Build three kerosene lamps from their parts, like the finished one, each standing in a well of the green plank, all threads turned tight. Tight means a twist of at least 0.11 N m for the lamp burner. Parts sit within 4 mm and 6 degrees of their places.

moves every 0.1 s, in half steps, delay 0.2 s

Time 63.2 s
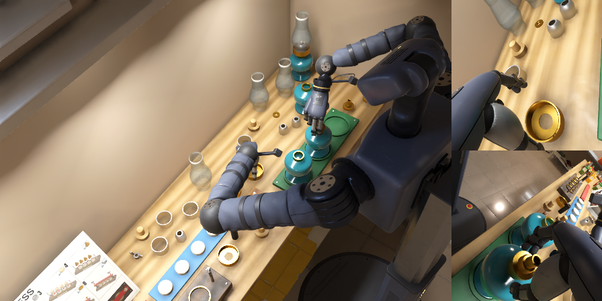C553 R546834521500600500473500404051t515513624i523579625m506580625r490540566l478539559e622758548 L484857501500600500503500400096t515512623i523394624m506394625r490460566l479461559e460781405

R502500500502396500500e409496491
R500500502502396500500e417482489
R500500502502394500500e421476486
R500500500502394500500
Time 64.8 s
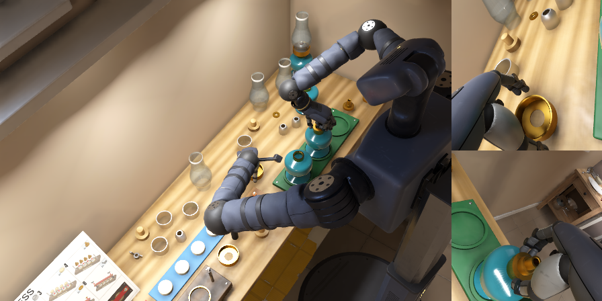C553 R546834521500600500599500485039t515519625i524573625m506573626r490540566l478539559e587753544 L484866501500600500503500400087t515504624i523404625m506400625r490460566l479461559e463786406

Rm499486496r500500497l501500497 Li500499500
R502508500t503531490i498483496m500483495r500500497 Lr500500501l500500501
R502516500500506500500l500500498
R502516500500544500500r500500497l500500498
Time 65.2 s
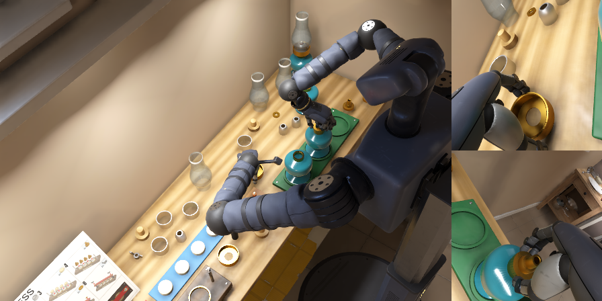C553 R546834521500600500599500485036t515522624i524573625m506574625r491540563l479539556e587753544 L484868501500600500503500400083t515502624i524405625m506404625r490460566l479461559e464787406

R502516501500584500500l500500498e542522511
R502516501498602500500e555518514
R502516501499606502500t503532489r499501498l500501498e565514515
R502516501500606502500e577514515
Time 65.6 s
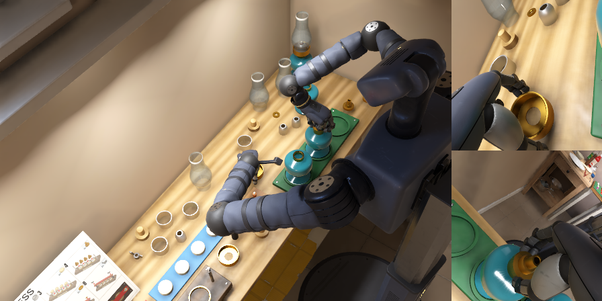C553 R546835521500600501589500454036t515522624i524572625m507573624r491540559l479539553e591756545 L484868501500600501503501400084t515502624i523404625m506404625r490460566l478461560e464787406

R500514500500606500500e585514511 Le497494505
R500516502498606500500r500501499l500501499e592508507
R500516502498606500500e593504503
R500514502500608500500e596498498
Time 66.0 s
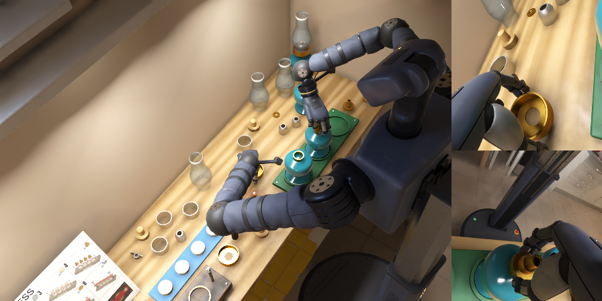C553 R546835521500600501529501404036t515522624i524572625m507573624r490541557l479540552e607757548 L484868501500600501503501400084t515502624i523404625m506404625r490460566l478461560e464787406

R500514502500606500500r500501499l500501500e589494493
R500514502500594500500e572492491
R499514504500584500500e552478494
R499516504500576500500e532474497
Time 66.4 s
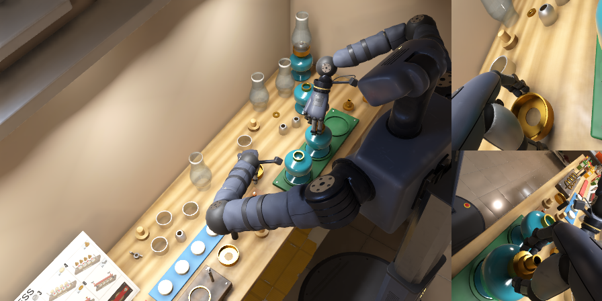C553 R546835521500600500451500413036t516522624i524572625m507573624r490542556l478541551e627756548 L485868501500600501503501400084t515502624i523404625m506404625r490460566l478461560e464786407

R501514504500566500500e526482496
R501514504500560500500e523506493
R500514502500556500500e524524490
R500514502500558500500
